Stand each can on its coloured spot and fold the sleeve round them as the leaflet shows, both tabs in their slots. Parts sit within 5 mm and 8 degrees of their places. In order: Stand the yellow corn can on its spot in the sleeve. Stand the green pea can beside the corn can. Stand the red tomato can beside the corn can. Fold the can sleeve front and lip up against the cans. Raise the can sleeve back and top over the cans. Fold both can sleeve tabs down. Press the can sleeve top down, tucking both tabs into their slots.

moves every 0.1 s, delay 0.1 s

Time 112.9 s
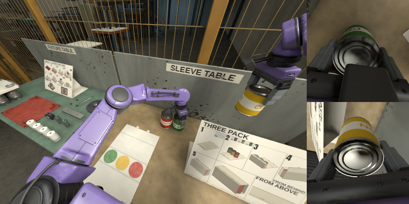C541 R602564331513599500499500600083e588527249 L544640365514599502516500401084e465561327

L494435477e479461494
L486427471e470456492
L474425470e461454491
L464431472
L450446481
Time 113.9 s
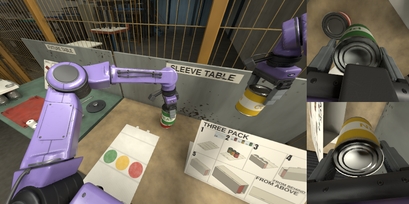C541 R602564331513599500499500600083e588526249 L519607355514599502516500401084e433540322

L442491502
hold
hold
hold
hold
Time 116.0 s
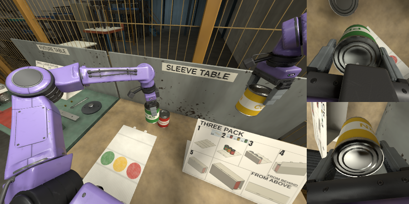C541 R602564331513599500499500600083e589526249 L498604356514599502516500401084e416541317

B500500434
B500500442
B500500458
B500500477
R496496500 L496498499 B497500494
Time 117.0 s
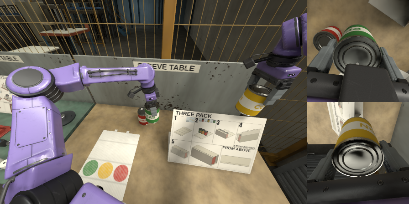C541 R602565331513599499499501600083e588526247 L498605356514599502516499401084e415540316

B441500500
B434500499
B429500500
B427500499
B426500500
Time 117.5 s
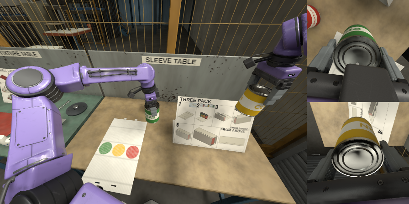C541 R602564331513599500499500600083e588526248 L498604356514599502516500401084e415540317

B427500499
B430500500
B435500500
B440500500
B447500499
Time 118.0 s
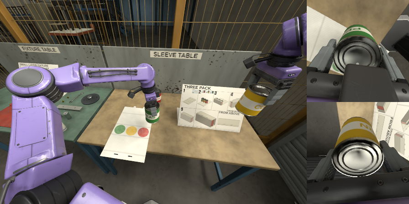C540 R602564331513599500499500600083e589526249 L498604356514599502516500401084e415541318

B456500499
B467500500
B477500500
B488500500
B497500505
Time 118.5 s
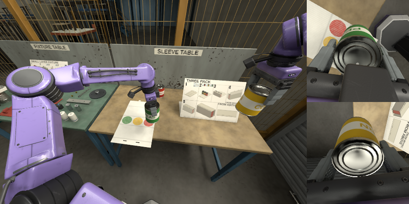C540 R602564332513599501499500600083e589527250 L498604356514599503516500401084e416541319

B501500516
B501500531
R496497500 L497498499 B500500546
B500500559
L495496498 B500500569
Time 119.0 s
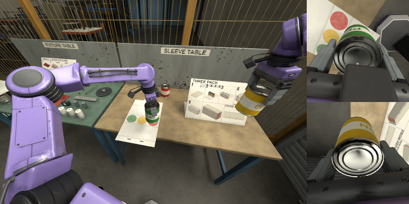C541 R602565331512599500499500600083e587526249 L498604356513599502516500401084e414540317

L496497499e497503501 B500500576
R499498500 B500500580
L499498498500499500500 B500500581
B500500578
B500500573
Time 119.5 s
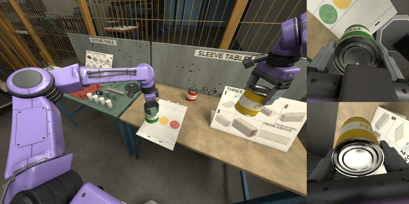C541 R602565332513599500499500600083e588527249 L497604356514599502516500401084e414541318

B500500565
R500497497 L501496498 B500500555
B500500542
B500500527
R502497496 L502497498 B501500512
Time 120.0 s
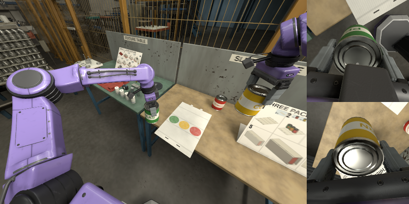C541 R602564332513599500499500600083e588527249 L498604356514599502517500401084e415542318

L502497498500501500500 B507500502
B520500499
R502499499 L502498500 B535500499
B548500500
B557500500
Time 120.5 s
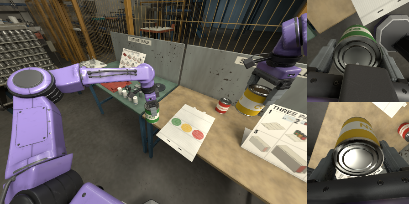C540 R602564332513599501499499600083e589527251 L498603357514599503516501401084e415542320

B564500501
B567500500
B565500500
B559500500
B550500501
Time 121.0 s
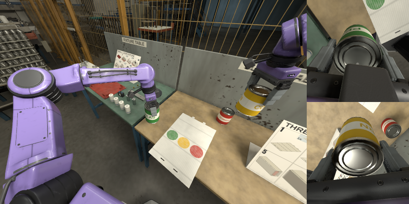C541 R602565331513599500499500600083e588526249 L498604356514599502516500401084e415541318

B538500501
B524500500
hold
hold
hold
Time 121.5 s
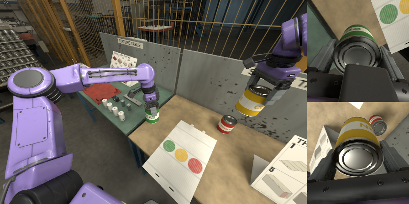C541 R602565331513599500499500600083e588526248 L498605356514599502516499401084e414541317

hold
hold
hold
hold
hold
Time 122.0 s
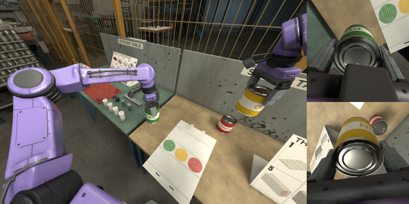C541 R602565331513599500499500600083e588526248 L498604356514599502516500401084e415541318

hold
hold
hold
R486513496500508500500
R473528491500515500500
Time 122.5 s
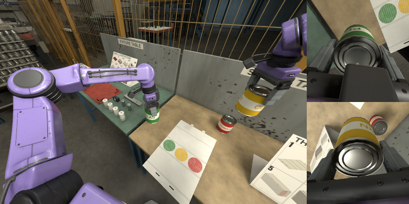C541 R602565331513599500499500600083e589526249 L498604356514599502516500401084e415541318

R460542486500522500500
R455547484500525500500
R453549484500526500500
R453549485500526500500
R453550485500526501500
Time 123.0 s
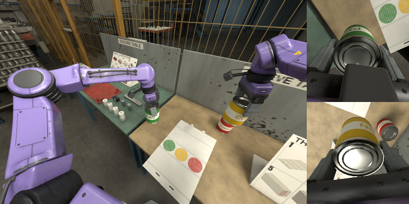C541 R589579328513599497524500597083e592527246 L498604356514599502516500401084e415542318

R453550485500527501500
R453549485500527501500
R454550485500527500500
R454549485500526500500
R453550485500526500500
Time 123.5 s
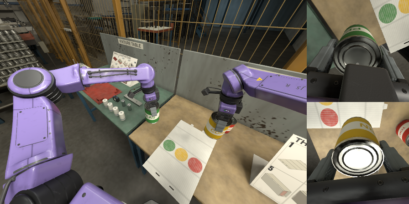C541 R572599324511599493556500583083e594531249 L498604356514599502516500401084e415541318

R453550485500526501500e492514520
R453550485500527501500
R453550485500527500500
R453550486500527500500
R453550486500526500500
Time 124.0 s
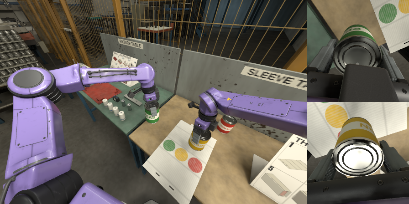C541 R554619319508599490581500559083e592537257 L498604356514599502516500401084e415541318

R456548487500525500500
R467540489500518500500
R480529493500511500500
R492519497
R498512498
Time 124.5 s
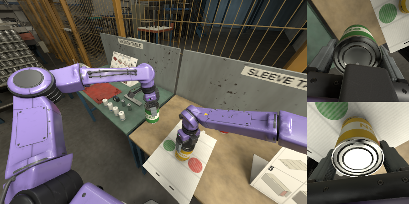C541 R540636315505599488594500534083e587545265 L498604356514599502516500401084e415541318

R500507499
R500503499
hold
hold
hold
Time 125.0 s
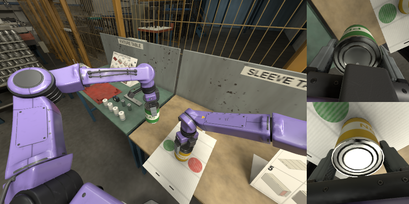C541 R539640316504599488595500532083e587546267 L498604356514599502516500401084e415541318

R500501499500500500511 L512513488500506500500
R500498499 L524528477500512500500
R500478499 L535543466500518500500
R503457501500501500500 L540548462500520500500
R517451509503504500500 L542550460500520500500e532515518
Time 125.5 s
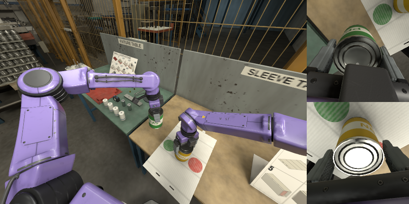C541 R539638315504599488595500532094e587546266 L505613350514599501504500400084e419542320

R533459518505509500500 L542550459500520500500
R550476528508513500500 L541550459500520499500
R561489534510516500500 L540548461500520499500
R567497538511517500500e522503486 L533540468500515499500
R570500538511518500500 L523529477
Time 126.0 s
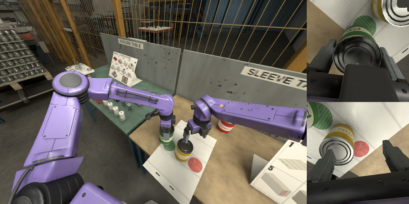C541 R554625324503600496598497519094e592541259 L520632335514599497478500402084e432548326

R570501538511518499500 L513518487500504500500
R569501538511518499500 L505512494
R570501539512518499500 L501507498e503507503
R570502539512518499500 Le500506502
R571502539512518499500
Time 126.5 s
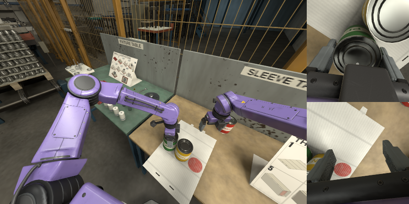C541 R583626339505599511600496493094e601546256 L524640330513599496473500404084e440552329

R571502539512518499500
R571501539512518499500
R571502539512518499500
R571503539512517499500
R567504537512517499500
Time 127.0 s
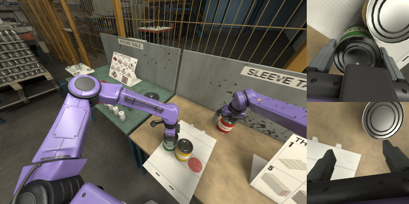C541 R608627352509597522596498471094e603552257 L524640331513599496473500404084e439553329

R550504527
hold
R511501507503503499500
hold
R500499501
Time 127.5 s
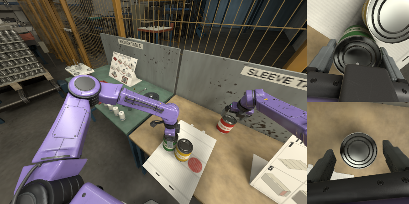C541 R623628360513595529591500459094e601561262 L524640331513599496473500404084e439553329

hold
hold
hold
R500512501 L500500500500500500510
R500524502 L500496500
R500536503 L500477500
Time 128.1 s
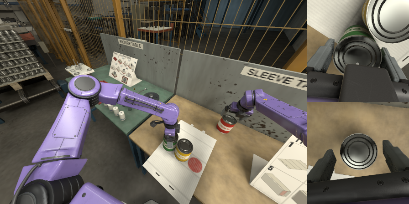C540 R623629360514594530591500459094e601561262 L524640331513599496473500404094e439553329

R500539503499500501500 L499458500500501499500
R501529503 L496452499501503495500
R500517501500500500460 L491460498501507490500
R499506500501500500460 L487476498501510485500
R497499498501499500460 L483490498502512482460e446521496
